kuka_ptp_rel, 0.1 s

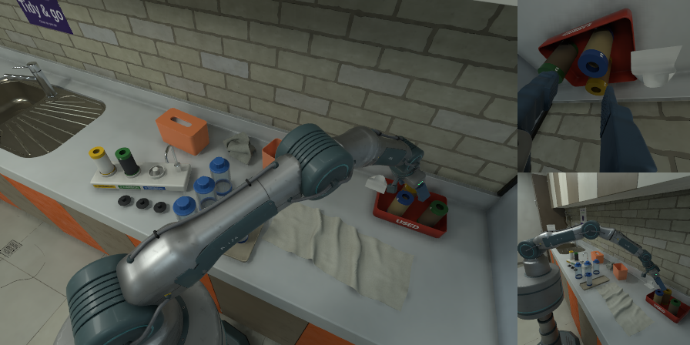R joints 26 66 55 -1 24 1, 811 -387 173, 50 -25 -83, 45 89 0, 66. Torso joints 391. Base. Camera 49 -263 901, 56 33 -76, 53 -85 1

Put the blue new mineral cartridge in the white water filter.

PTP_REL {A1 -0.18, A2 -2.57, A3 2.88, A4 0.11, A5 2.24, A6 0.17}
GRIP(70.0)
